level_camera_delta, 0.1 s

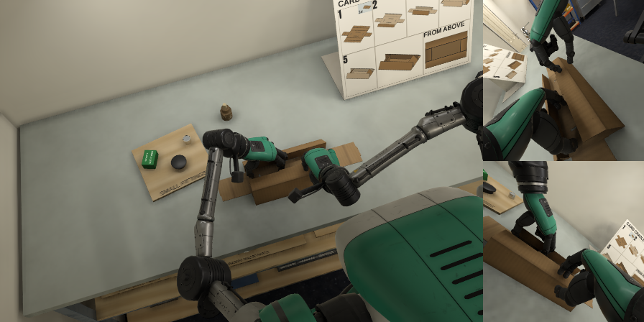R 89 1021 528, -4 98 17, -25 -18 95, 21, tips 15 30 124, 23 65 126, 6 66 126, -10 40 66, -21 39 60. L -34 1066 567, 1 100 0, -97 1 -26, 69, tips 15 -4 124, 24 -88 126, 6 -88 125, -10 -41 65, -21 -39 59. Base. Camera 1082, -8 87 49, 100 10 0

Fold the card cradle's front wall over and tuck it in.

R497508508486500497501t500499500i500499499m500502500r500500501l500500501 L498518499498500503498t500498500i500501500m500500501r500500499l500500500 B500500500
